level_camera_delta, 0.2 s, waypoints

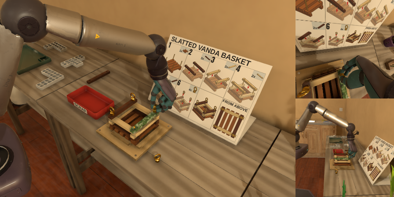R 24 559 675, -45 89 -7, 89 45 0, 6, tips 16 39 124, 24 58 125, 6 60 125, -10 43 56, -22 42 51. Base. Camera 672, 0 61 79, 100 1 0

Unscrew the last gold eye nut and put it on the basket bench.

R500499501501427500494t497509497i498494498m500495498r500499500l501499501 B500500500
